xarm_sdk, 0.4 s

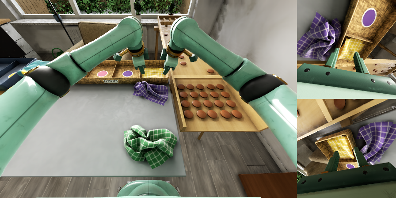R 669 -91 895, 39 11 -92, -92 16 -37, 44. L 675 34 894, 38 -11 -92, 92 16 36, 44. Base. Head 0 52. Camera 216 0 1205, 62 0 -78, 0 -100 0
right.set_servo_cartesian([669.3, -91.2, 895.4, -158.2, 9.6, -96.2])
right.set_gripper_position(340)
left.set_servo_cartesian([675.5, 34.1, 894.4, 158.4, 9.5, 96.0])
left.set_gripper_position(337)
base.move(0.0, 0.0, 0.0)
head.move(-0.1, 51.6)

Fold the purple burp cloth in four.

right.set_servo_cartesian([655.8, -95.8, 916.3, -160.8, 8.9, -99.2])
left.set_servo_cartesian([664.8, 46.8, 915.6, 161.1, 9.0, 99.2])
head.move(-0.2, 51.6)
